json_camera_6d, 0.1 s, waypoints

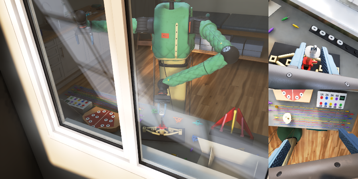R -383 -366 1970, 7 84 53, -97 -5 22, 110. L 196 163 1797, -9 96 -28, -98 -3 19, 34. Base. Camera 2097, -7 -85 -53
{"right": {"position": [-0.383, -0.366, 1.970], "rotation": [-0.216, 0.533, -0.818, -0.974, -0.055, 0.221], "gripper": 0.110}, "left": {"position": [0.196, 0.163, 1.797], "rotation": [-0.176, -0.291, -0.940, -0.980, -0.034, 0.194], "gripper": 0.034}, "base": [0.000, 0.000, 0.000]}

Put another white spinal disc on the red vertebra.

{"right": {"position": [-0.383, -0.366, 1.970], "rotation": [-0.216, 0.532, -0.819, -0.974, -0.055, 0.220], "gripper": 0.110}, "left": {"position": [0.200, 0.211, 1.826], "rotation": [-0.175, -0.271, -0.946, -0.980, -0.049, 0.195], "gripper": 0.000}, "base": [0.000, 0.000, 0.000]}
